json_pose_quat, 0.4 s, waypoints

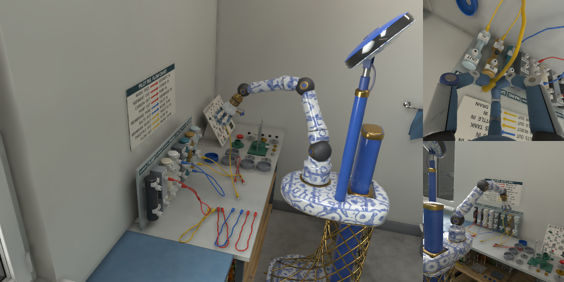R 638 -153 371, 55 1 -83, 2 100 2, 7, tips 0 -15 132, 7 8 131, -5 8 131. Base. Camera 150 1716 1158, 25 -87 -43, -96 -28 2
{"arm": {"position": [0.638, -0.153, 0.371], "rotation": [0.288, 0.013, 0.958, 0.007], "gripper": 0.007, "thumb": [0.000, -0.015, 0.132], "index": [0.007, 0.008, 0.131], "middle": [-0.005, 0.008, 0.131]}, "base": [0.000, 0.000, 0.000]}

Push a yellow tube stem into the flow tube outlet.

{"arm": {"position": [0.667, -0.208, 0.268], "rotation": [0.281, -0.073, 0.957, -0.019], "gripper": 0.017, "thumb": [0.000, 0.010, 0.112], "index": [-0.018, -0.010, 0.102], "middle": [0.018, -0.010, 0.101]}}
